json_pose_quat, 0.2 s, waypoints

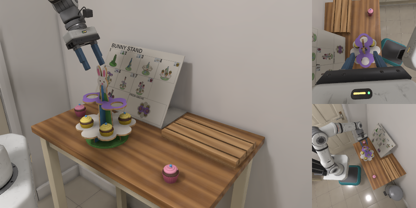R 419 273 279, 24 -43 -87, -87 -49 0, 57. Base. Camera 210 -640 553, 40 81 -42, 90 -44 0
{"arm": {"position": [0.419, 0.273, 0.279], "rotation": [0.127, 0.834, -0.490, 0.221], "gripper": 0.057}, "base": [0.000, 0.000, 0.000]}

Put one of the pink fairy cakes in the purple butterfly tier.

{"arm": {"position": [0.409, 0.313, 0.257], "rotation": [0.117, 0.835, -0.500, 0.195], "gripper": 0.072}, "base": [0.000, 0.000, 0.001]}
